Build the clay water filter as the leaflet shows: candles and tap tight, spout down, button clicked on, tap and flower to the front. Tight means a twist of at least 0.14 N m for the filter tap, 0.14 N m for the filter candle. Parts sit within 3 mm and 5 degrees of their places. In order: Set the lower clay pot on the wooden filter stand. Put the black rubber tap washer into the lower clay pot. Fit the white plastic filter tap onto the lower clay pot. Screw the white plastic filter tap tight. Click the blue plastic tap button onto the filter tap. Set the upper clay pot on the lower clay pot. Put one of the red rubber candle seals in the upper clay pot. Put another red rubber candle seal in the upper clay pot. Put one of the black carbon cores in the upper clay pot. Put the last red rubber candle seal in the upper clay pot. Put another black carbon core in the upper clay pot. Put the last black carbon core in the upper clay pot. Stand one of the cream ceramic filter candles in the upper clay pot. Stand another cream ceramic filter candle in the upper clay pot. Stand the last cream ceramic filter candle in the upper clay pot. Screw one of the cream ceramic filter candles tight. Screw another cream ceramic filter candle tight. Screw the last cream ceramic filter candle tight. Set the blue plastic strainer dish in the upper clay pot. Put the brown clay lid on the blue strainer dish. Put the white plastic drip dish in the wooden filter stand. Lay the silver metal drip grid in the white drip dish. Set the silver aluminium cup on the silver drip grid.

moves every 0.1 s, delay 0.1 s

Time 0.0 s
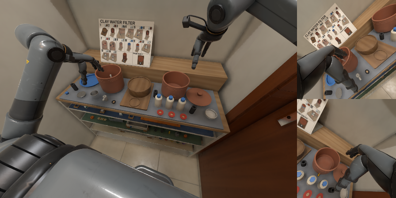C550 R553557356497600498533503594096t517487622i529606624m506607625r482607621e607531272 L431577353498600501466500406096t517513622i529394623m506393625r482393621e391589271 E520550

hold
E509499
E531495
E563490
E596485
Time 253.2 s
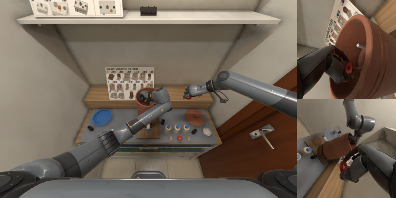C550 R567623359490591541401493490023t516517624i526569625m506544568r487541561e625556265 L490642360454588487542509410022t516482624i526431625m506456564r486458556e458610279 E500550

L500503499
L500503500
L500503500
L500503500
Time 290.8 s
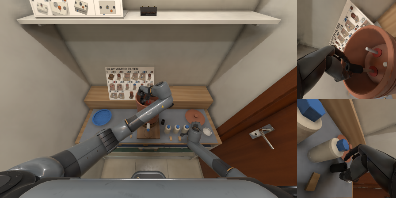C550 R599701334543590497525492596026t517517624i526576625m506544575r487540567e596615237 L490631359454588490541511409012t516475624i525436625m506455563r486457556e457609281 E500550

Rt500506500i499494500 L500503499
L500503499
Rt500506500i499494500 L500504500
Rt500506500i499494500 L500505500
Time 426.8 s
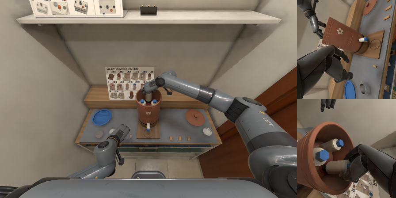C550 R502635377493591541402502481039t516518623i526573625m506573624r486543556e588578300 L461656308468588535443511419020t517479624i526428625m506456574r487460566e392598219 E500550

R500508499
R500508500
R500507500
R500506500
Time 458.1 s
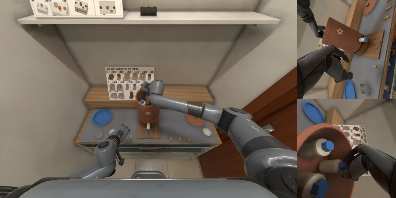C550 R501635378526588540416499555017t515523624i525568625m506545564r486542556e584588296 L461657308468588535443511419020t517479624i526428625m506456574r487460566e392598219 E500550

Rm500498507r500498506
R500500500500498500500i500501500m500499507r500498506
R500500500500494500500m500500505r500499505
R501500500500491500500m500501504r500500504
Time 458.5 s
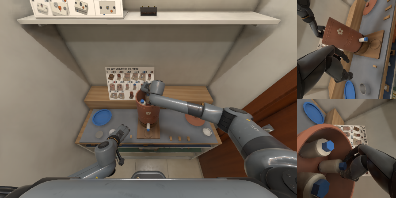C550 R501635378525588541415499553016t516523624i525569625m506543572r487540563e585588296 L461657308468588535443511419020t517479624i526428625m506456574r487460566e392598219 E500550

R501500499500488500500
R501500499500485500500
R501500499500483500500
R500500499499482500500
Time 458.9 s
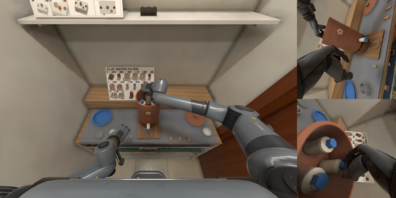C550 R501635378516588545406500535017t516523624i526569625m506544575r487540566e589582297 L461657308468588535443511419020t517479624i526428625m506456574r487460566e392598219 E500550

R500500499499482500500
R501500500500483501500e506472510
R501500500500483501500e503470511
R501500500499483500500e499471511
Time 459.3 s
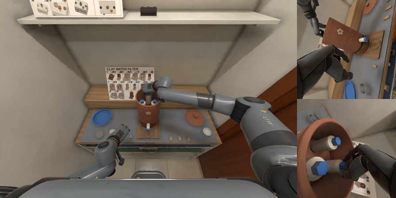C550 R501635378503588548400499508017t516523624i526569625m506544575r487540566e592570301 L461656308468588535443511419020t517479624i526428625m506456574r487460566e392598219 E500550

R501500500499483500500
R502499500500483500500
R501499499500482500500
R500500498499482500500
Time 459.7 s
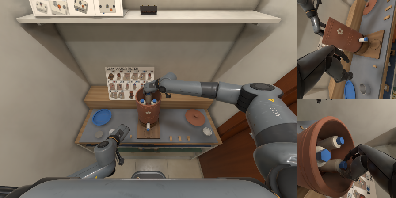C550 R502634378491587548402500482017t516523624i526569625m506544575r487540566e590564304 L461656308468588535443511419020t517479624i526428625m506456574r487460566e392598219 E500550

R500500499499482500500
R500499500499482500500
R501500500500482499500e485506505
R501501500500483499500e483503506
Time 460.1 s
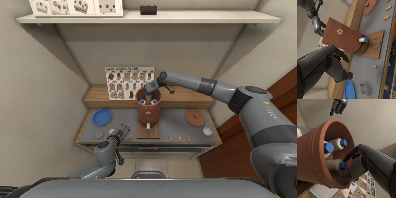C550 R501634378478588543410499456017t516523624i526569625m506544575r487540566e585569305 L461656308468588535443511419020t517479624i526428625m506456574r487460566e391598219 E500550

R500500500500483500500e481504506
R500500499500484500500e482504506
R501500500500487500500e483501506
R501500500500490500500
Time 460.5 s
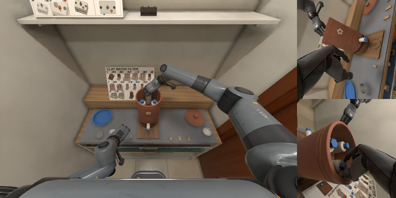C550 R501635378468588536424500435017t516523624i526569625m506544575r487540566e578571307 L461657308468588535443511419020t517479624i526428625m506456574r487460566e392598219 E500550

R500499500500493500500
hold
hold
hold
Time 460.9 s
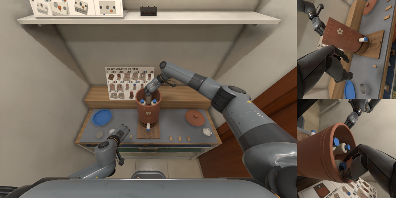C550 R501635378465588533430499429017t516523624i526569625m506544575r487540566e575571308 L461657308468588535443511419020t517479624i526428625m506456574r487460566e392598219 E500550

hold
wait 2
R501501501
hold
R500500500
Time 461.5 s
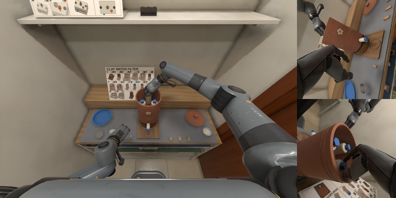C550 R501635378465588534430499429017t516523624i526569625m506544575r487540566e575571308 L461657308468588535443511419020t517479624i526428625m506456574r487460566e392598219 E500550

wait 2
Rt500506500i499495500
hold
Rt500506500i499495500
Rt501500500i499495500
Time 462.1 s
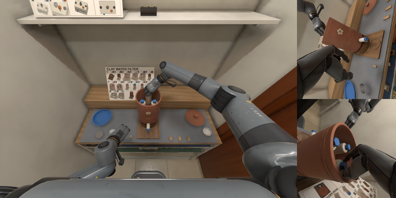C550 R501635378465588534430499429011t517527624i525565626m506544575r487540566e575571308 L461657308468588535443511419020t517479624i526428625m506456574r487460566e392598219 E500550

Rt501504499i500496499
Rt501511497i499490497m500500498r500500498
Rt502517495i499486495m500500497r500500497
Ri499485495
Rt502517495i499484494m500500497r500500497
Rm500500497r500500497
R500500500500501500500m500500497
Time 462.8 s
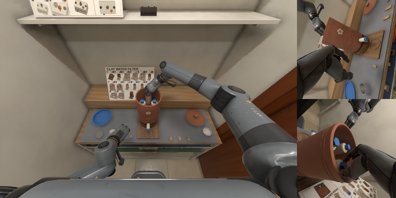C550 R501635378465588533430499429009t517529624i525564625m506544571r487540563e575571308 L461657308468588535443511419020t517479624i526428625m506456574r487460566e392598219 E500550

R500500500500503500500m500500497r500500497
R500500500500507499500
R500500500500511499500i499485495m500500497r500501497
R499500500501514500500
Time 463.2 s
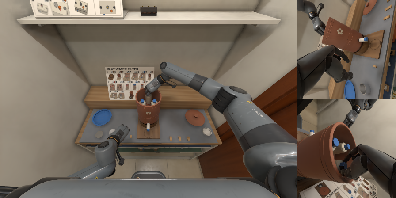C550 R501635378468588535424499434009t516529624i525563625m506544568r487540559e578571307 L461657308468588535443511419020t517479624i526428625m506456574r487460566e392598219 E500550

R499500501501516500500m500500497r500501498
R499500501501517500500
R499500501501517499500e516489497
R499500501500517499500m500501499r500501499e513486498
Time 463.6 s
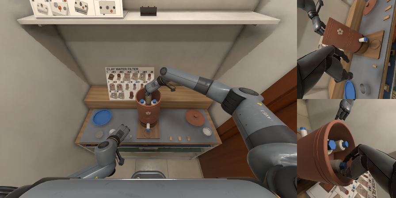C550 R501635378478588542411499455008t516529623i525564625m506544564r487542557e586568305 L461657308468588535443511419020t517479624i526428625m506456574r487460566e391598220 E500550

R499500501500518500500e511485498
R500500501501518500500e508483500
R500500502501517500500e504482502
R500500502500517500500e502485502
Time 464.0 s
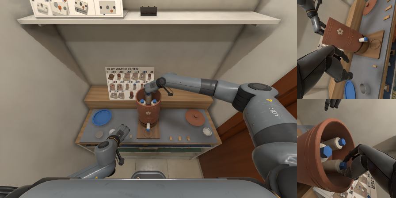C550 R501635378490588547402499481009t516529623i525564625m506545564r486542556e590561305 L461657308468588535443511419020t517479624i526428625m506456574r487460566e392598219 E500550

R500500501500517500500e503498499
R499500501500517500500e505516494
R498500501500518500500e504528492
R499500502501518499500
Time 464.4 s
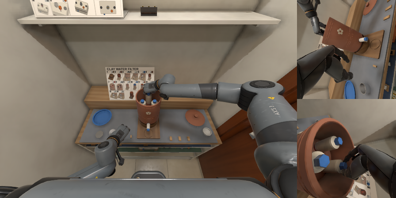C550 R501635378502588547400499507009t516529623i525563625m506545564r486542556e591566303 L461657308468588535443511419020t517479624i526428625m506456574r487460566e392598219 E500550

R499500502501518499500
R499500502501518500500
R499500502501518500500
R499500503501517499500
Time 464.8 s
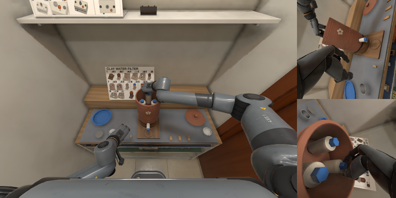C550 R501635378515588545406499534009t516529623i525563625m506545564r486542556e590577300 L461656308468588535443511419020t517479624i526428625m506456574r487460566e392598220 E500550

R500500503500515499500
R500500502500512500500
R500500502500508500500
R500500502500505499500
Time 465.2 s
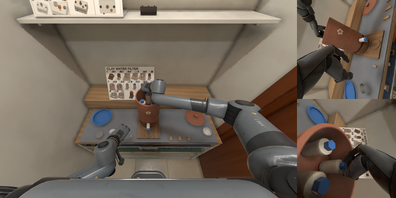C550 R501635378524588541415499552009t516529623i525563625m506545564r486542556e587582299 L461656308468588535443511419020t517479624i526428625m506456574r487460566e392598220 E500550

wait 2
Rt502512497i499489496
Rt501504499i500496499
Rt500499500i500501500
Rt500499500i500502500
